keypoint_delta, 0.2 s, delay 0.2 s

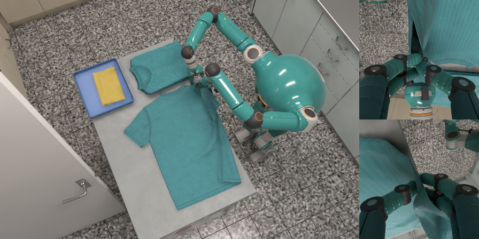R 107 1731 977, 33 86 -39, 94 -25 24, 0, tips 0 -7 143, 12 9 145, -12 8 145. L 136 1576 892, -3 98 22, -91 7 -41, 0, tips 0 5 143, 12 -5 145, -12 -6 146. Base. Camera 1794, -1 92 40, 100 1 0

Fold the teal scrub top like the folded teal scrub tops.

R511500504t500512494i500491496m500490496 L512501504t500488494i500509496m500512495 B510498500
